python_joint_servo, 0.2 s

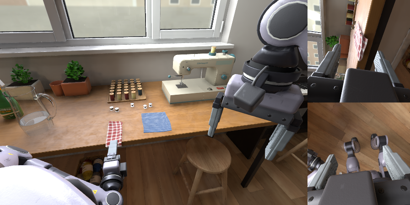R joints 96 -1 -66 79 92 -115 82, 403 27 1015, 0 0 -100, 0 -100 0, 94. L joints 16 58 -73 121 -44 -108 23, 362 399 764, 71 70 -10, -7 -7 -99, 70. Torso joints 282. Camera 132 51 1229, 70 48 -52, 57 -82 0
right.servo_j([1.675, -0.015, -1.146, 1.382, 1.598, -2.005, 1.425])
right.gripper.move(0.094)
left.servo_j([0.280, 1.019, -1.270, 2.115, -0.767, -1.893, 0.405])
left.gripper.move(0.070)
torso.move(0.282)

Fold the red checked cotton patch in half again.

left.servo_j([0.277, 0.998, -1.284, 2.063, -0.814, -1.896, 0.421])
